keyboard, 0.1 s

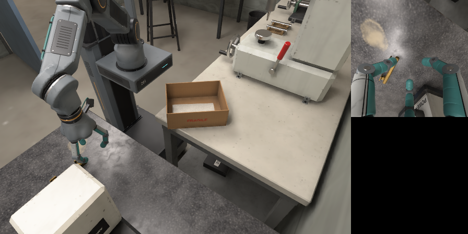R -290 583 414, 1 100 1, 77 0 -63, 62, tips 0 -39 147, 33 19 146, -34 20 147. Camera 771, -2 73 68, 100 3 0

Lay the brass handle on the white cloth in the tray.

> a16 f4 s11 x1
